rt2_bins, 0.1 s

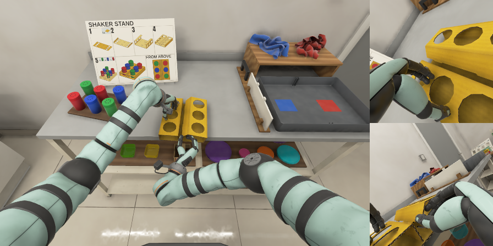R 516 -3 849, 98 18 -6, 18 -96 21, 9, tips 20 27 104, 16 52 105, 4 46 103. L 629 60 868, 0 0 -100, -89 45 0, 55, tips 12 -7 104, 18 -75 105, 4 -74 105. Base. Head 0 42. Camera 137 0 1369, 66 0 -75, 0 -100 0

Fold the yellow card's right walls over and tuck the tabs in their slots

0 121 127 131 152 126 128 190 126 128 128 129 127 128 128 128 128 128 128 128 128 128 128 71 128 128 128 128 128 128 128 128 128 128 128 128 128 128
